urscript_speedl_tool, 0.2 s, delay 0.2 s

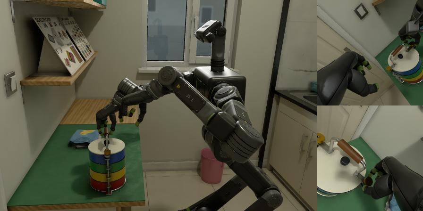R -220 499 1119, 0 100 0, -93 0 -36, 14, tips 16 27 125, 15 66 125, 7 45 70, -10 42 62, -22 41 56. L -95 360 915, -21 98 2, 97 21 -9, 26, tips 15 -18 124, 15 -75 125, 6 -44 74, -10 -40 66, -21 -39 60. Base. Camera 700, 1 31 95, 100 -3 0

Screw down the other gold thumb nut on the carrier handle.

speedl(in_tool([0.000, 0.000, 0.000, 0.00, 0.00, 0.00]), a=5) # right
rq_move(232) # right
set_thumb([-0.050, 0.028, 0.000]) # right
set_index([0.047, -0.030, -0.001]) # right
set_middle([0.000, 0.000, 0.000]) # right
set_ring([0.000, 0.000, 0.000]) # right
set_little([0.000, 0.000, 0.000]) # right
speedl(in_tool([0.000, 0.000, 0.000, 0.00, 0.00, 0.00]), a=5) # left
rq_move(185) # left
set_thumb([0.000, 0.000, 0.000]) # left
set_index([0.000, 0.000, 0.000]) # left
set_middle([0.000, 0.000, 0.000]) # left
set_ring([0.000, 0.000, 0.000]) # left
set_little([0.000, 0.000, 0.000]) # left
set_base([0.000, 0.000, 0.00])
